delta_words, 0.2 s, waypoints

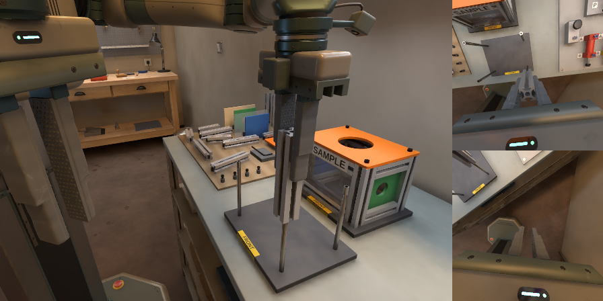R -152 149 193, 0 100 0, -32 0 -95, 20. L 92 186 351, 0 100 0, 39 0 -92, 30. Base. Camera 422, -1 41 91, 100 3 0

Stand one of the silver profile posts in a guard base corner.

R right 0 tipaway 0 L right 1 down 48 near 1 close 11 B500500500
